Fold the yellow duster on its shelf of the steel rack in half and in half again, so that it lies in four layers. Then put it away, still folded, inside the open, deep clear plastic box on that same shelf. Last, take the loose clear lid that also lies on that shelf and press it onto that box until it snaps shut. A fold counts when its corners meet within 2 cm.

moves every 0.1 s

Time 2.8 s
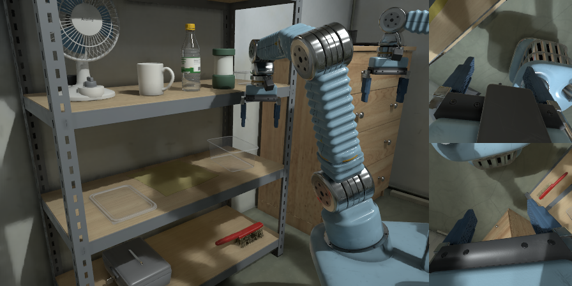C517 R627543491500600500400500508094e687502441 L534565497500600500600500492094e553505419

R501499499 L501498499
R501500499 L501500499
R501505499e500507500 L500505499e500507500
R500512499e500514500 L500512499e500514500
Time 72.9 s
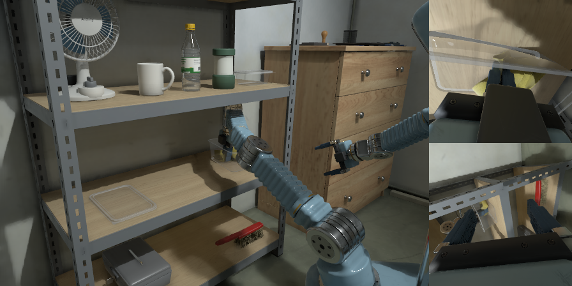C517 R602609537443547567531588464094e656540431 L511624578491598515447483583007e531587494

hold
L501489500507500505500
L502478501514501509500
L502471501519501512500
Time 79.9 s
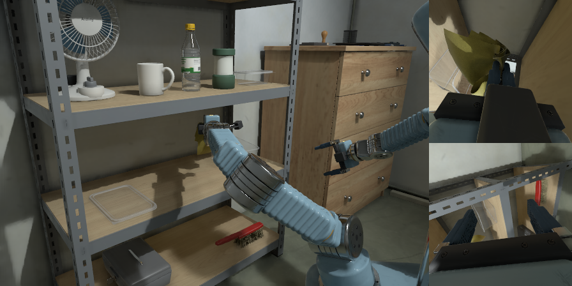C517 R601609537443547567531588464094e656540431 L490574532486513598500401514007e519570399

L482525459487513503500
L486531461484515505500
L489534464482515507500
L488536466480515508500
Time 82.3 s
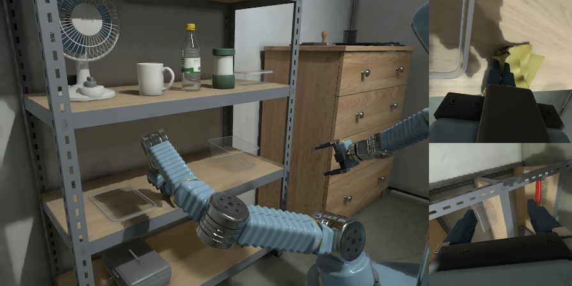C517 R602609537443547567531588464094e656540431 L459621489506589546568463563006e503594403

L501498486500509500500
L501499486500510500500
L501499486500510500500
L501498487500509500500
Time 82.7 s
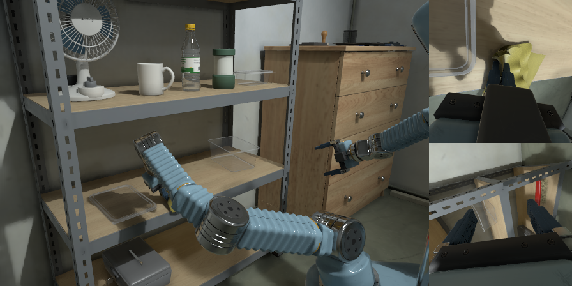C517 R602609537443547567531588464094e656540431 L460621483513589545576462553006e503596402

L502498492500506500500
L501498497
hold
hold
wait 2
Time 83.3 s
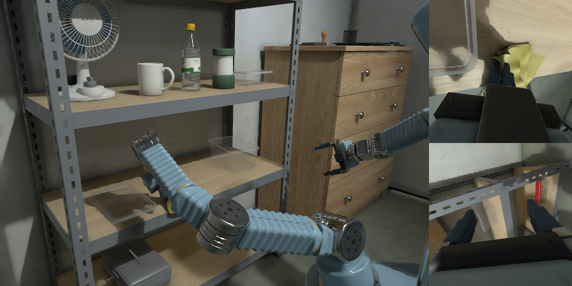C517 R602609537443547567531588464094e656540431 L460621482514589544578462550006e503597402

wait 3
L499499503
L497498506500500500540
L496497504500500500540
L498496500500500500540
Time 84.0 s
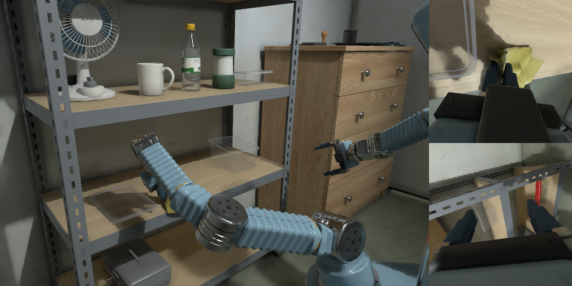C517 R602609537443547567531588464094e656540431 L459621484515589544578462550022e502596404

L498496498
L498494498501498500500
L496489496506490498500e503505488
L495483493512480496500e509508473
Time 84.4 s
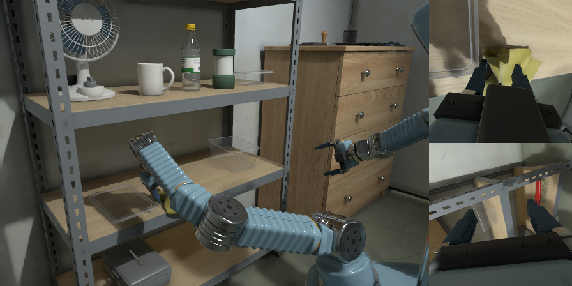C517 R602609537443547567531588464094e656540431 L457619483513587547575460553048e503597402

L498481490516474495500e514511462
L504482489516473494500e520508458
L510485487515474493500e525507456
L514487486515474492500e529506456
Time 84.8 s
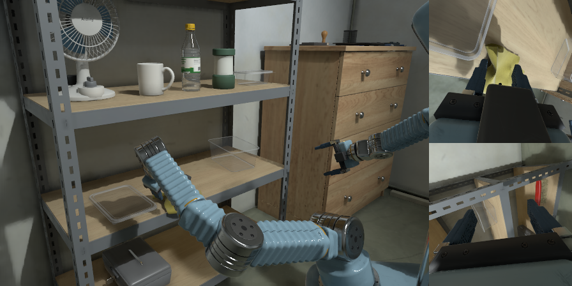C517 R602609537443547567531588464094e656540432 L458613479498574567548442566048e510599386

L518489486515473492500e534504456
L520491486514473492508e537503459
L522495487515474492500
L522501488516476492500
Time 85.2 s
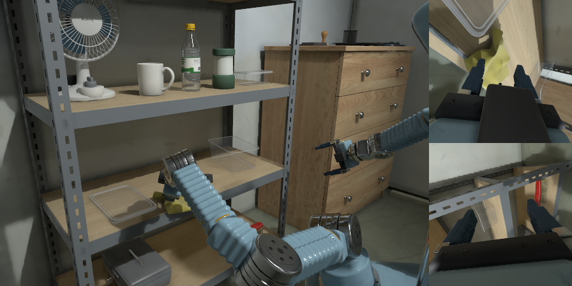C517 R602609537443547567531588464094e656540432 L466610473477561576515425564056e525600369

L523508491518477493500e549493468
L523514492519478494500e555480474
L522517494518481495500
L520518496517484495500
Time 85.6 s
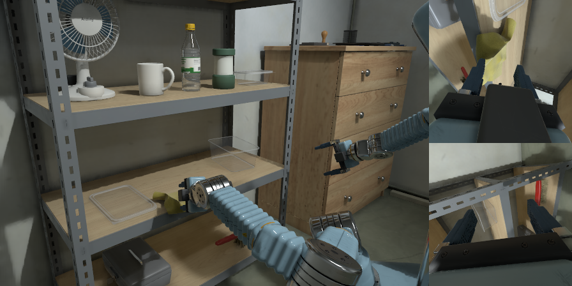C517 R602609536443547567531588464094e656540431 L475615470457544579490411544056e547592358

L517516497515487496500
L511510498509492498500
L505503499504497499500
hold
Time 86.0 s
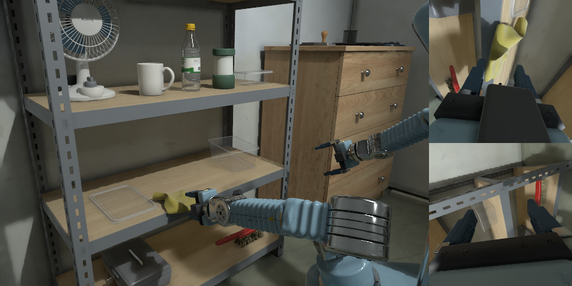C517 R602609537443547567531588464094e656540431 L480620469449534579482406529056e558574364

hold
hold
hold
L498508508503505502500
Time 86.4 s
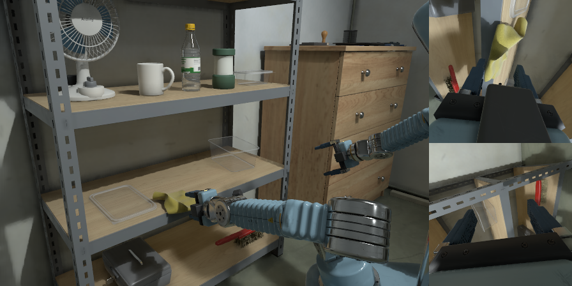C517 R602609536443547567531588464094e656540431 L480620469449534579482406529056e558575364

L495517517506509504500
L492516522505508503500
L492507521e474485521
L494497513e488478519
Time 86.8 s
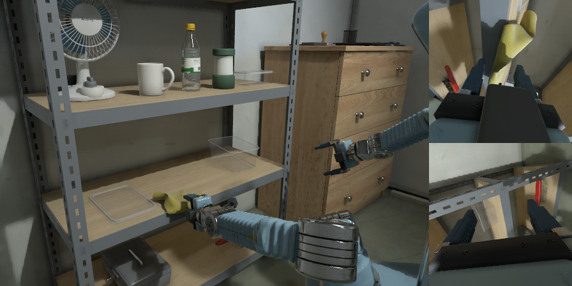C517 R602609536443547567531588464094e656540431 L477626477456527585488404525056e545581365

L499492504500500500480e499491506
L501491497
L501493497500500500466
L501498497
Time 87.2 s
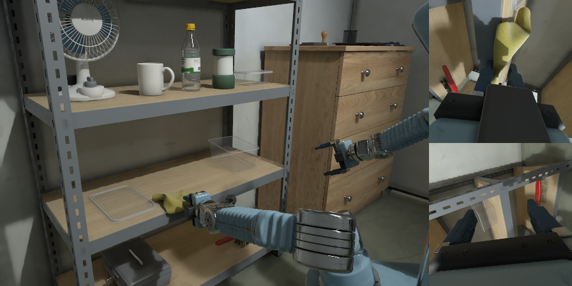C517 R602609536443547567531588464094e656540431 L476624477456528585487404525023e545581365

L502503497
hold
hold
hold
L501499500500500500491
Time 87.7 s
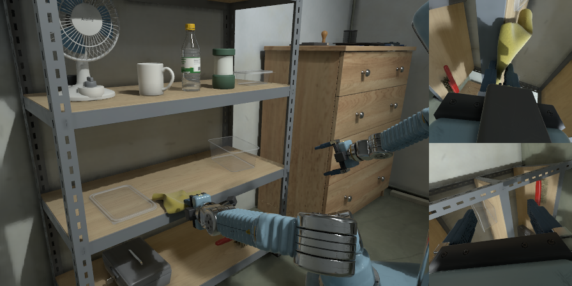C517 R602609537443547567531588464094e656540431 L477625476456528585487404525018e545582364

L501499500500500500491
L501498500500500500491
hold
L500498500500500501495
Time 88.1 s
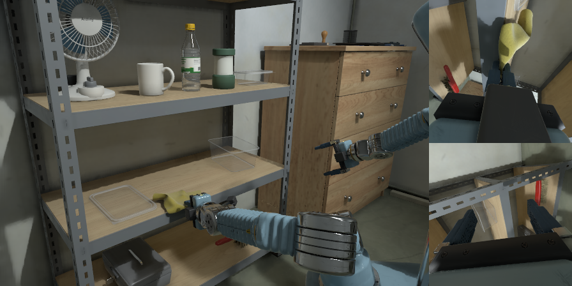C517 R602609536443547567531588464094e656540431 L477625476456528585487404525008e546581364

hold
L500499500500500500500
L501498499
L501497499
